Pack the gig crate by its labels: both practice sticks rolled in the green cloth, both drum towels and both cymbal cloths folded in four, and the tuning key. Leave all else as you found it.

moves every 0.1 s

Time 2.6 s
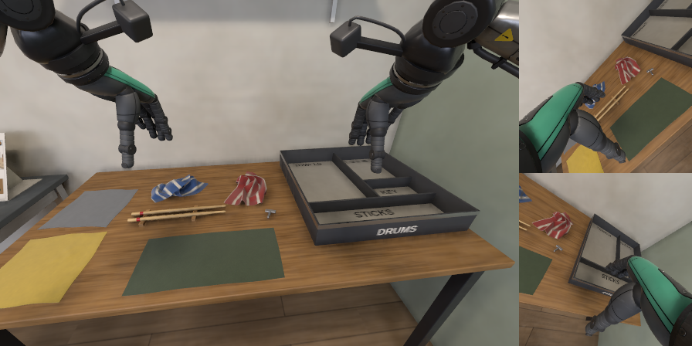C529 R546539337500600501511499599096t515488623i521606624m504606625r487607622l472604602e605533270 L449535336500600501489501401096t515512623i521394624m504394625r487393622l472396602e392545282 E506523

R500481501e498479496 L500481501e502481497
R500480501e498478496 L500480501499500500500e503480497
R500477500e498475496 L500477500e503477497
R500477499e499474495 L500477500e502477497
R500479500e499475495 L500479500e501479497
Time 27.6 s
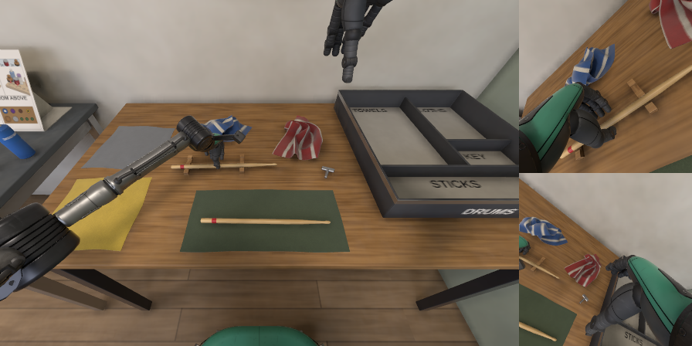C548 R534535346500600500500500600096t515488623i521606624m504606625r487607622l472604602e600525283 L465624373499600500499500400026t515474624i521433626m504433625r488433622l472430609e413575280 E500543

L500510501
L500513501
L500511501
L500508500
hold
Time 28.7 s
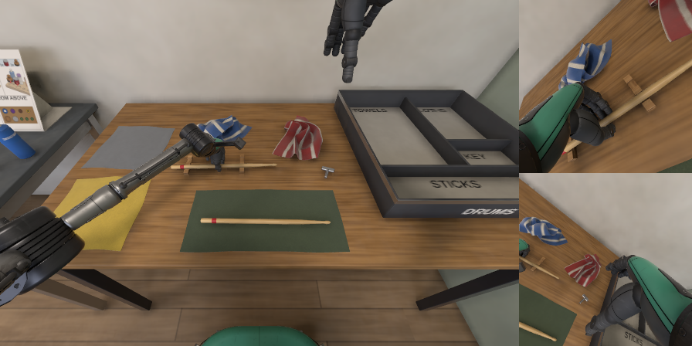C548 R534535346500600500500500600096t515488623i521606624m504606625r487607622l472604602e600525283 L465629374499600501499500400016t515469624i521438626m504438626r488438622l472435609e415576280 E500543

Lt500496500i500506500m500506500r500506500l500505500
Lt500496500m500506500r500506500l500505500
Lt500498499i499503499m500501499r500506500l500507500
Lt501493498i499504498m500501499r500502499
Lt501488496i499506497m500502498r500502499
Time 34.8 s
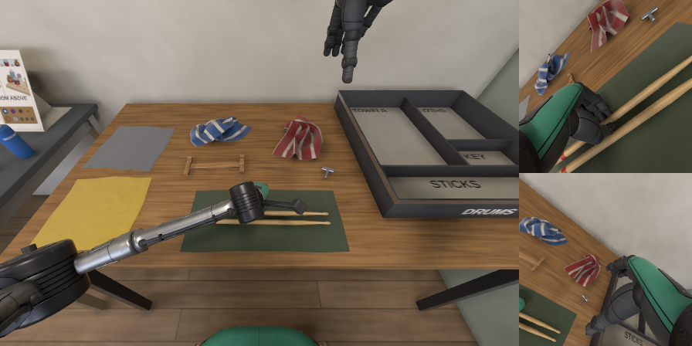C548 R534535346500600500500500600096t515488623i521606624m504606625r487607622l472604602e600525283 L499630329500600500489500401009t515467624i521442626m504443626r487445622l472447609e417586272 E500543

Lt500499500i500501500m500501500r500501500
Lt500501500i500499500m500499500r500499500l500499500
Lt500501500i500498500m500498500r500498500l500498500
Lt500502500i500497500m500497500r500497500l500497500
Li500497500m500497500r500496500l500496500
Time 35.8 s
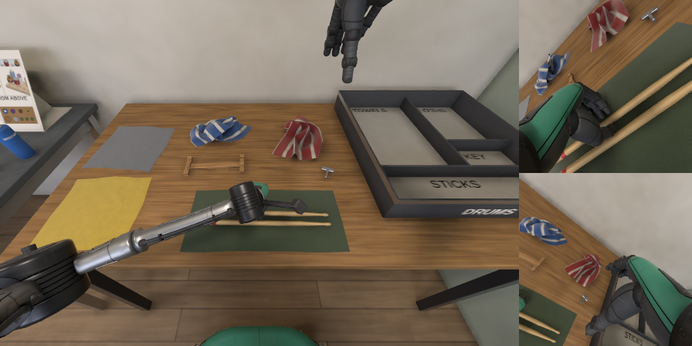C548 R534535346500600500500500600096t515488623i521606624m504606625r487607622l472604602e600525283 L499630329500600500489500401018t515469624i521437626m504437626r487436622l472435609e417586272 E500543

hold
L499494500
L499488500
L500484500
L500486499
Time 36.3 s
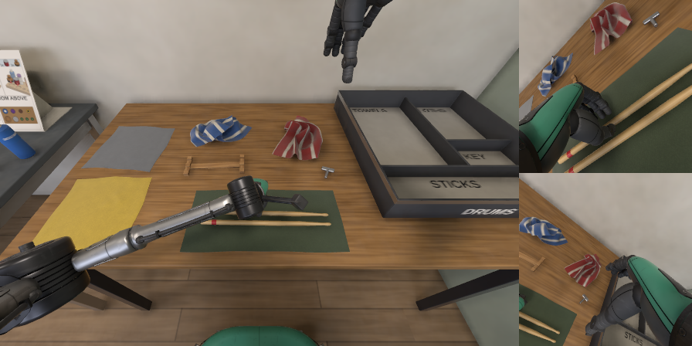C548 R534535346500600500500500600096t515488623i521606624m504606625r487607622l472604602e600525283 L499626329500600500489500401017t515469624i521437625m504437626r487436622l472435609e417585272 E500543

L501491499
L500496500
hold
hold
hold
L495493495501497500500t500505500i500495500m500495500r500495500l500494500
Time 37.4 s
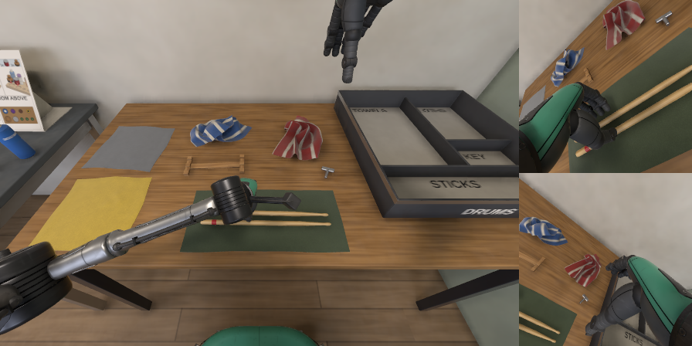C548 R534535346500600500500500600096t515488623i521606624m504606625r487607622l472604602e600525283 L492619322500600500496500400032t515477624i521429625m504430626r487429622l472427609e411584270 E500543

L482500483
L481502481500498500500e480495488
L479504481
L479506479
L478507478
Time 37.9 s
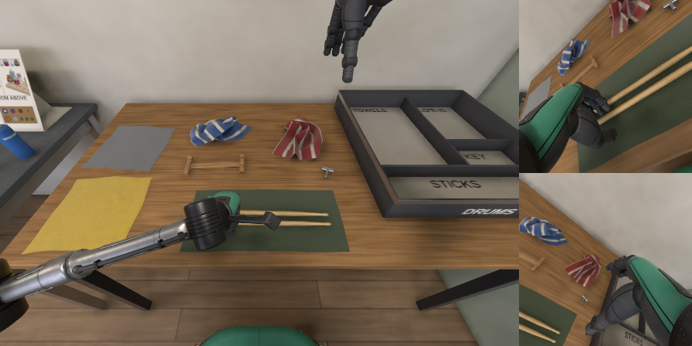C548 R534535346500600500500500600096t515488623i521606624m504606625r487607622l472604602e600525283 L483620314500600501499501400032t515477624i521429625m504430626r487429622l472427609e401582262 E500543

L479508478499499500500
L486505486
L495502494
hold
hold
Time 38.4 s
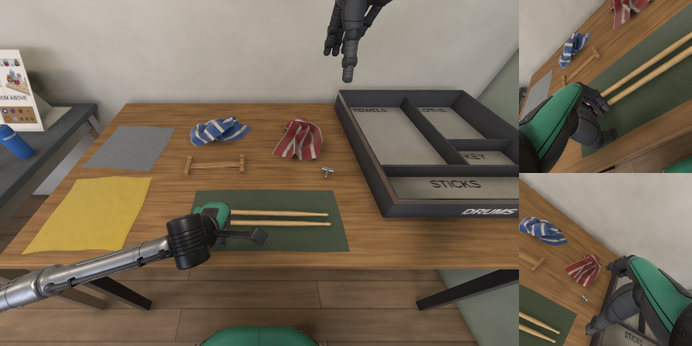C548 R534535346500600500500500600096t515488623i521606624m504606625r487607622l472604602e600525283 L477622308500600500500500400032t515477624i521429625m504430626r487429622l472427609e395580257 E500543

hold
hold
R498500499500500502500
R495502499500501504500
R492504498500502508500e504501497
R488506497499503511500e505501496
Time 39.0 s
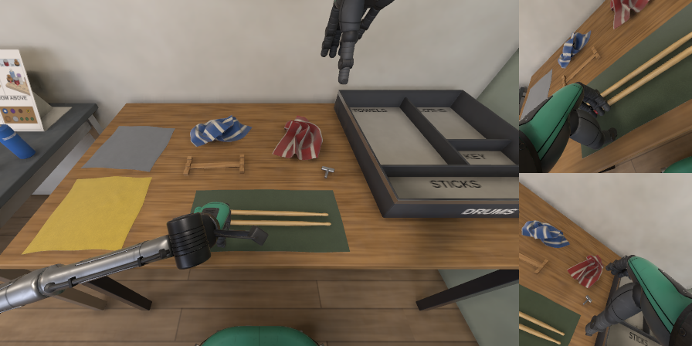C548 R532536346495600500501500600096t515488623i521606624m504606625r487607622l472604602e601526283 L477622308500600500500500400032t515477624i521429625m504430626r487429622l472427609e395580257 E500543

R484507495498504514500e506502495
R480507493497505518500e507504494
R478508491496506522500e509507493
R476509489494507525500e510508492
R473508486492508528500e510507491
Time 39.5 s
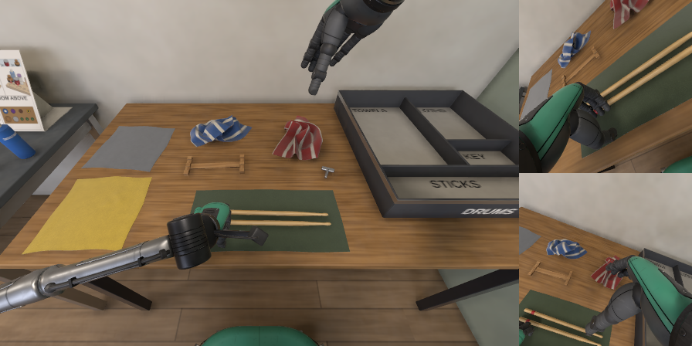C548 R521540342463593496510508599096t515488623i521606624m504606625r487607622l472604602e604528280 L477622308500600500500500400032t515477624i521429625m504430626r487429622l472427609e395580257 E500543

R471504483489509531500e511506489
R471504480485511533500e512507488 L499500500
R471501477481512536500e512508487
R472498475477513538500e513508485
R475494473472514539500e514508483
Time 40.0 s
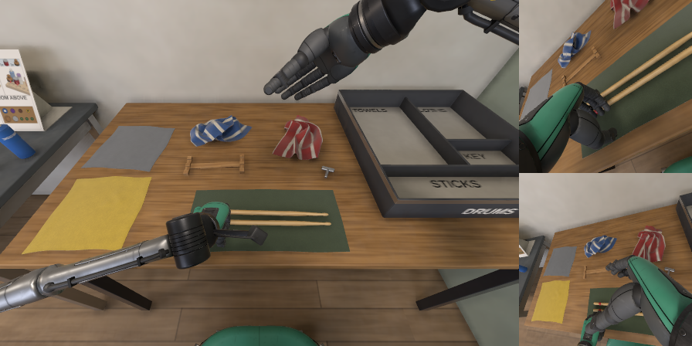C548 R505540333421560489515537592096t515488623i521606624m504606625r487607622l472604602e610532274 L477622308500600500500500400032t515477624i521429625m504430626r487429622l472427609e395580257 E500543

R478491473467515540500e515508482
R482489474463516541500e514508481
R486486476458516542500e513508481
R490484478453515544500e512508480
R494484483447514546500e510511483
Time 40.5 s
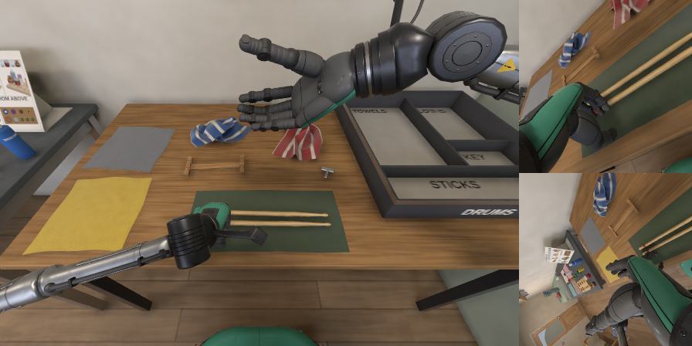C548 R494531320402481504484589542096t515488623i521606624m504606625r487607622l472604602e617536265 L477623308500600500500500400032t515477624i521429625m504430626r487429622l472427609e395580257 E500543

R497482491442513549500
R499486502439511551500
R503491515439511552500
R508501527438512552500
R514515533438513550500
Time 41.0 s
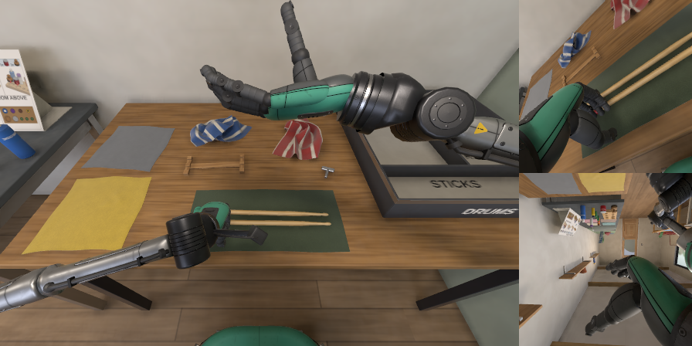C548 R497523325448447567416546471096t515488623i521606624m504606625r487607622l472604602e618543262 L477622308500600500500500400032t515477624i521429625m504430626r487429622l472427609e395580257 E500543

R520530535439515549500e492532502
R524545533441517546500
R526558528443520544500
R526570520444522540500
R526576509447523536500
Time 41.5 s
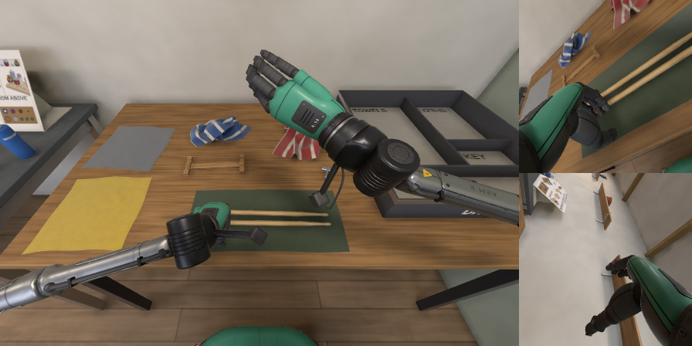C548 R511550342494518598413451504096t515488623i521606624m504606625r487607622l472604602e614559262 L477622308500600500500500400032t515477624i521429625m504430626r487429622l472427609e395580257 E500543

R524579498450524532500
R522579487453526528500
R519576478456526523500
R516570471460525519500
R514562466464524515500e494517492
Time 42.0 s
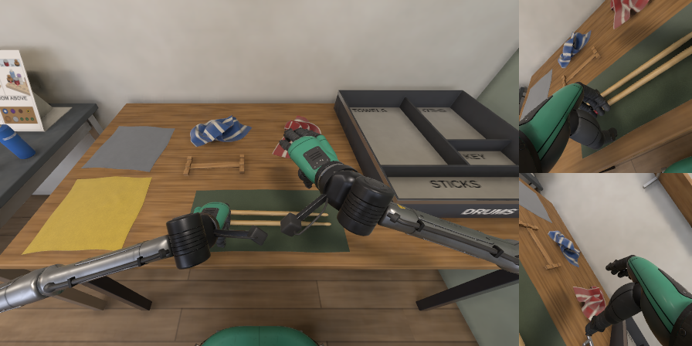C548 R522591333503583556458451576096t515488623i521606624m504606625r487607622l472604602e610570257 L477622308500600500500500400032t515477624i521429625m504430626r487429622l472427609e395580257 E500543

R512554463468522511500
R511546463472519508500
R509537465476517506500
R507529469480514503500
R505521475484511502500
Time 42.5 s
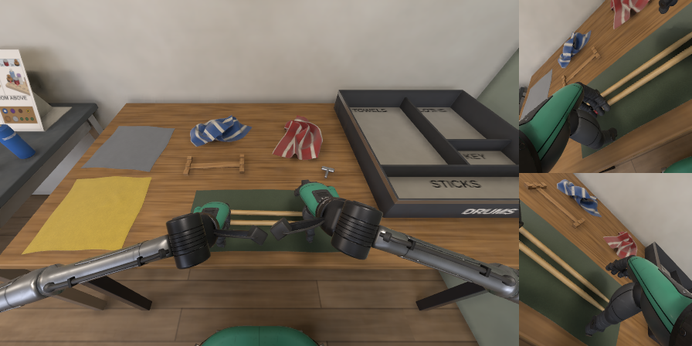C548 R527613314501599512492488599096t515488623i521606624m504606625r487607622l472604602e608576252 L477622308500600500500500400032t515477624i521429625m504430626r487429622l472427609e395580257 E500543

R504515481488508501500
R502509488493505500500
R501504494497502500500
R500501498499501500500
hold
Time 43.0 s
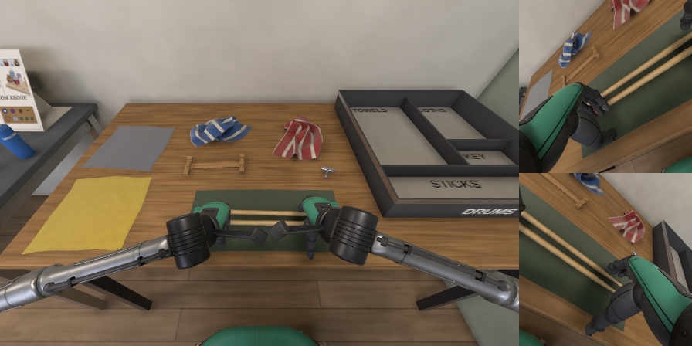C548 R528617308500600500500500600096t515488623i521606624m504606625r487607622l472604602e607578251 L477622308500600500500500400032t515477624i521429625m504430626r487429622l472427609e395580257 E500543

hold
Rm500499500
R502503500t500506501i500494501m500494500r500494500l500496502 L499500500
R503505501t500511501i500489501m500488500r500488500l500491504 L498501500
R504507501t500512501i500488501m500488500r500488500l500493504 L497503501
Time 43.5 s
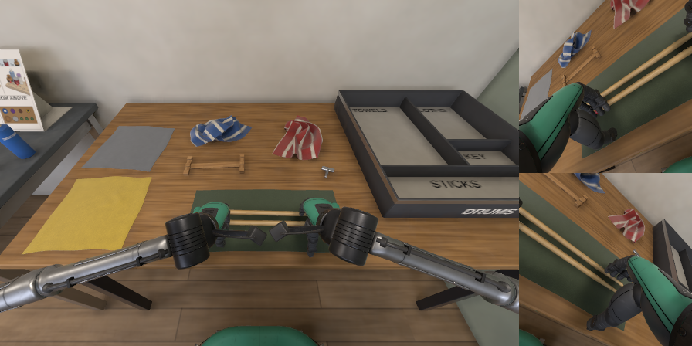C548 R528619308500600500500500600085t515497624i521596626m504597625r488597622l472598605e608578250 L476623308500600500500500400032t515477624i521429625m504430626r487429622l472427609e394580257 E500543

R503506501t500513500i500488500m500488500r500488500l500496502 L496503501
R503507500t500512500i500489500m500488500r500488500l501494503 L496504501
R503507501t500512500i500490500m500488500r500488500l501489503 L497504501
R503508501t500512500i500489500m500488500r500488500l500485502 L498505501
R503508501t500511500i500488500m500488500r500488500l500487501 L499504500
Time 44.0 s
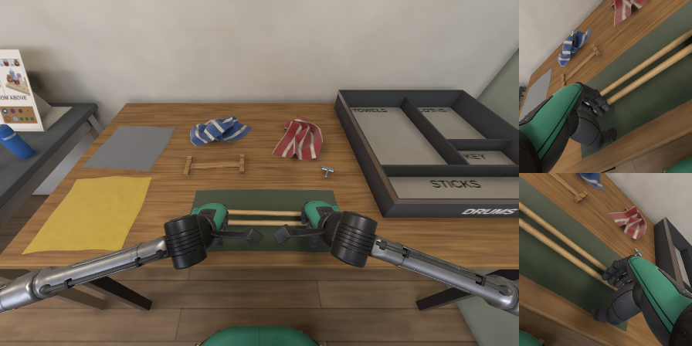C548 R530623308500600500500500600047t515516624i521578626m504578625r488578622l472582609e609578249 L475625308500600500500500400032t515477624i521429625m504430626r487429622l472427609e393579256 E500543

R502508500t500509500i500493500m500495500r500495500l500489500 L499504500
R501508500t500502500i500494500m500495500r500495500l500496500 L500504500
R500508500t500503500l500497500 L500505500
R499508500t500502499i500497499m500498499l500498500 L500506499
R499509499t501512497i500493498m500497499 L500507499
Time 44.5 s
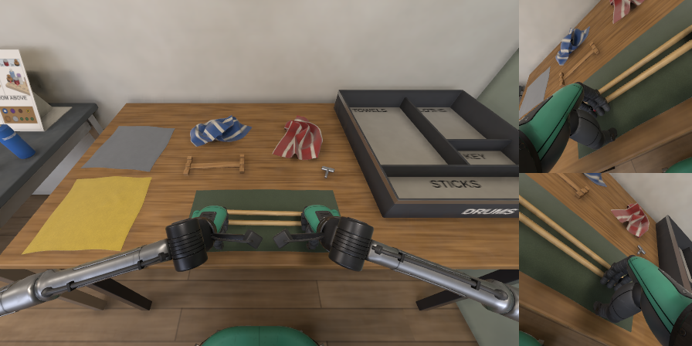C548 R530627308500600500500500600032t515523624i521569625m504571625r488571622l472573610e609578248 L475628308500600500500500400032t515477624i521429625m504430626r487429622l472427609e393580255 E500543

R500510499t500501500i500499500m500499500 L500508500
R500510500t500505499i500498500m500498500 L501508500
R500509501t499495502i500504501m500501501 L500508500
L500505500
R500502500t500496501
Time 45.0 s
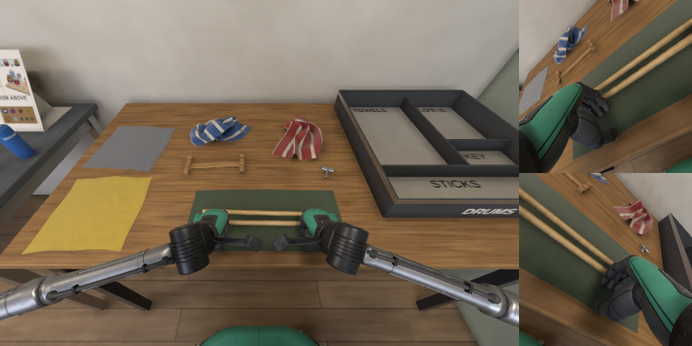C548 R530631308500600500500500600030t515525624i521570625m504570625r488571622l472573610e608579247 L475631308500600500500500400032t515477624i521429625m504430625r487429622l472427609e394581254 E500543

hold
hold
R500501501t500504500i500495500m500495500r500495500l500496500 L500501501t500494500i500504500m500505500r500506500l500505500
R500501503 L500501503
R500501504t500505500i500495500m500495500r500495500l500495500 L499502504t500494500i500504500m500505500r500506500l501505500
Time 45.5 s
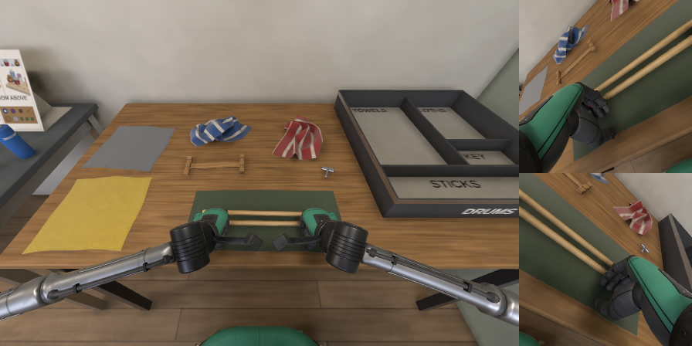C548 R530631309500600500500500600023t515528624i521566626m504566625r488567622l472569610e608579247 L475631309500600500500500400024t515473625i521433625m504434625r487435622l472432609e394581254 E500543

R500501504t500504500i500494500m500495500r500495500l500495500 L499502505t500495500i500504500m500505500r500506500l501506500
R500501504t500504500i500495500m500495500r500495500l500494500 L499502505t500495500i500504500m500505500r500506500
R500501504t500504500i500494500m500495500r500495500l500494500 L499502505t500495500i500504500m500505500r500506500l500505500
R500501504t500504500i500494500m500494500r500495500l500494500 L499502504t501494500i500505500m500505500r500506499l500505500
R500501504t500504500i500494500m500494500r500495500l500494500 L499502504t500493500i500505500m500505500r500506499l500505500
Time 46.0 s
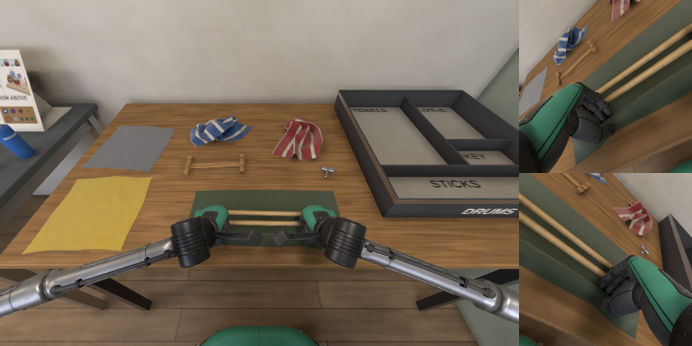C548 R530631311500600500500500600009t515533624i521558626m504557626r488559622l472560610e607580248 L475631311500600500500500400012t515468625i521440625m504442626r487444622l473440609e394581255 E500543

R500502504t500505500i500493500m500494500r500494500l500494500 L499502504t500493499i500505500m500505500r500506500l500505500
R500502504t500505500i500493500m500494500r500494500l501494500 L499502504t500492499i500505500m500506500r500505500l500505500
Rt500505500i500493499m500494500r500494500l501494500 Lt500493499i500505500m500506500r500505500l500505500
Rt500506499i500494498m500494499r500494500l500494499 L500501502t500495500i500505500m500506500r500505500l500505500
Rt500507500r500495500 Lt500494500i500505500m500505500l500505500
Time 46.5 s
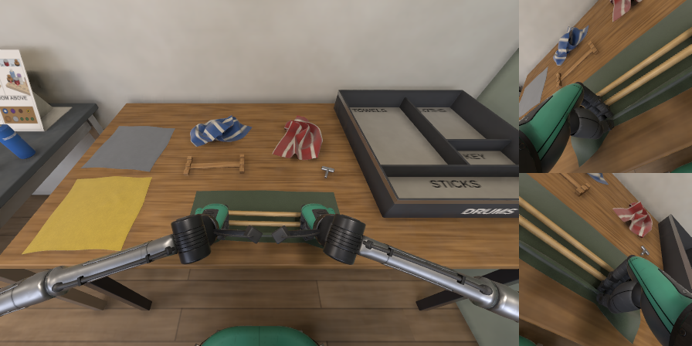C548 R530631312500600500500500600000t515537625i521550626m504549626r487549622l472550609e607580249 L475631312500600500500500400000t515461625i521447626m504450626r487452622l472448609e395581256 E500543

Rt500504499i500497499m500499499 Lt500493499i500506499l500504500
Rt501509497i499494498m500498499 Lt500496499i500504499m500502499
Rt501512495i499492497m500496498 Lt501490497i500506498m500504498
Rt501512496 Lt501486495i499507497m500505497
hold
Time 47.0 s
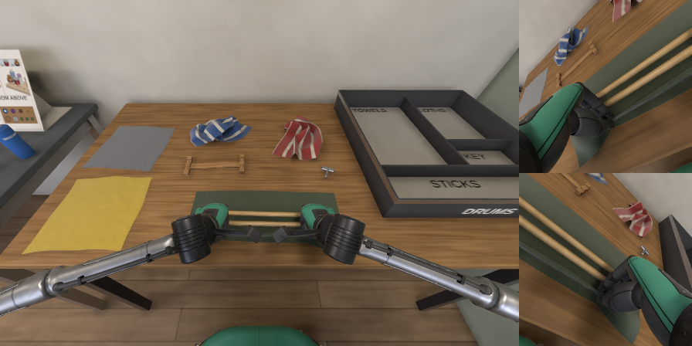C548 R530631312500600500500500600000t515537625i521550625m504548625r487547622l472549609e607580249 L475630312500600500500500400000t515461626i521448626m504451626r487454622l472451609e395581256 E500543

hold
hold
R501500500t501515496i499492497 L500500500t501485495i500509497m501505498
R501499500t502521492i498488495m501495497 L500499500t502478492i499512496m501507497
R501497501t502525490i498486494m501494497 L500497500t503475489i499514494m501508496
R500496501 L499495500t502474489
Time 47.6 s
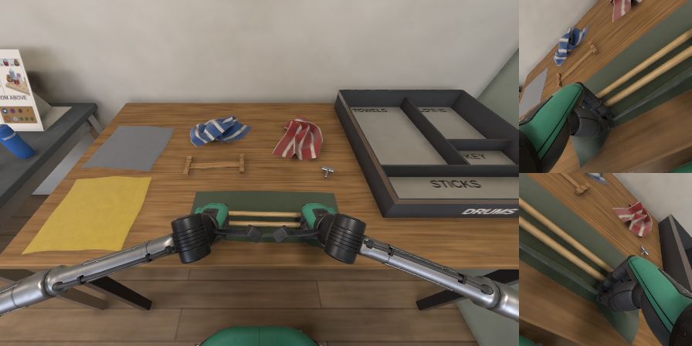C548 R530630312500600500500500600000t516539625i525549625m504547625r487547622l472549609e607580248 L475630312500600500500500400000t516460625i522448626m504452626r487454622l472451609e395581255 E500543

R500494501m501493497 L499494501i498514494
R500494501 L500495502e500496505
R501493503498500500500i493488495 L501494504499500500500
R500493505497499500500 L500492505497500500500
R500491508495499500500t502524490 L499491508495500500500
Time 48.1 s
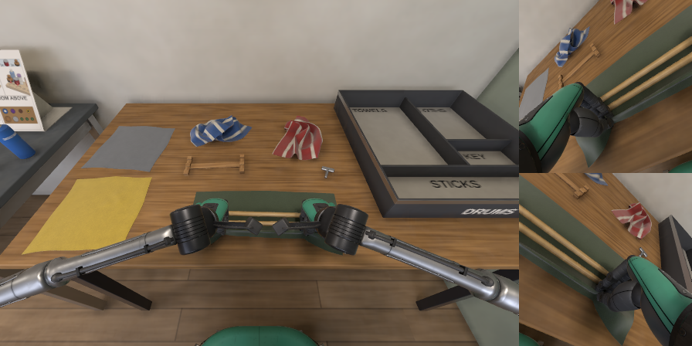C548 R530627313500600498500502600000t515540625i525549625m504547625r488547622l472549609e607579250 L475627314500600497500497400000t515459625i521447626m504452626r487454622l472451609e395580258 E500543

R500491509493500500500 L499491510493500501500
R501492512492501500500i494487494 L499492512492500501500
R501495512492500500500 L500494512492500500500
R501497512492500500500 L499497512492500500500
R500498512492500500500e493498515 L499498512492500500500
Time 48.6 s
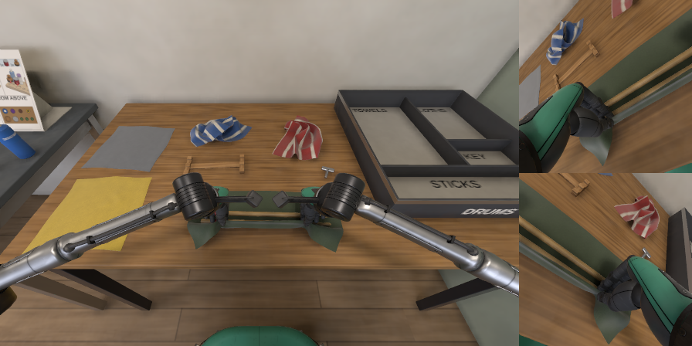C548 R530624318500599484500516599000t515540625i521551626m504548625r488547622l472549609e604579256 L475624319499599484500484401000t515459625i521447626m504452626r487454622l472451609e398579263 E500543

R500500512492500499500i498484493 L499499512492500500500
R501500513492500499500 L500500513492500500500
R501500514491500500500 L500501513491500500500
R500499515491500500500 L500500514491500500500
R500500515491500500500 L499501514491500500500
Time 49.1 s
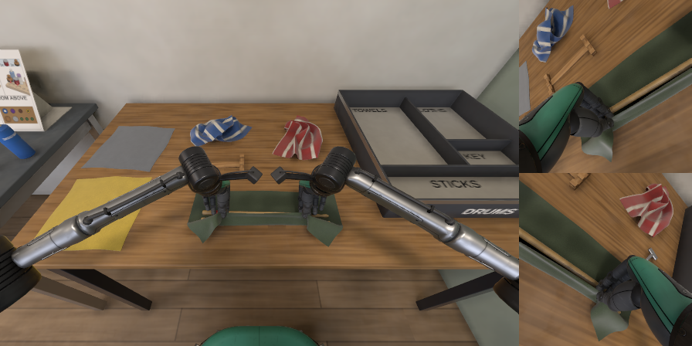C548 R530624325500595469500531595000t516540625i524551626m504547625r488547622l472549609e598579264 L475624325499595469500469405000t515459625i521447626m504452626r487454622l472451609e403578269 E500543

R499500514491500500500 L499500514492500500500
R500500509 L500500509494500500500
hold
R501500500500500500500
R500499499
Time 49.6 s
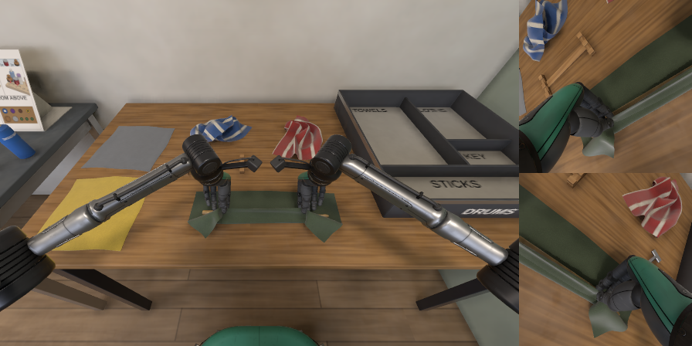C548 R530624328500593462500538593000t516540625i524551626m504547625r488547622l472549609e595579268 L475624328499593462500462407000t515459625i521447626m504452626r487454622l472451609e406578273 E500543

hold
L499500500
hold
L499500500
hold
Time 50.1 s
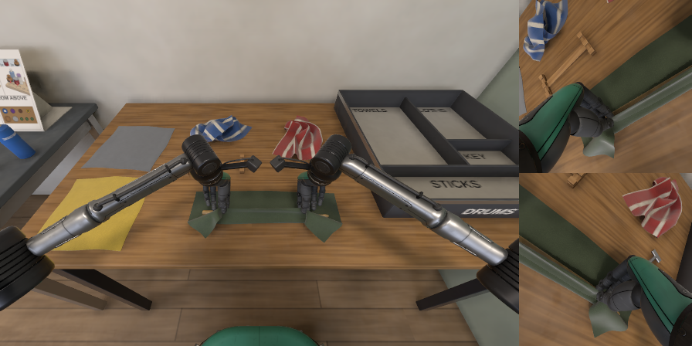C548 R530624328500593462500538593000t516540625i524551626m504547625r488547622l472549609e595579268 L475624328499593463500463407000t515459625i521447626m504452626r487454622l472451609e406578272 E500543

hold
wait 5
R500500492505500500500 L499499492505500500500
R500500484510500500500 L499499484511500500500
R501500478513500500500 L500499478513500500500
R501499479513500500500 L501499479512500500500
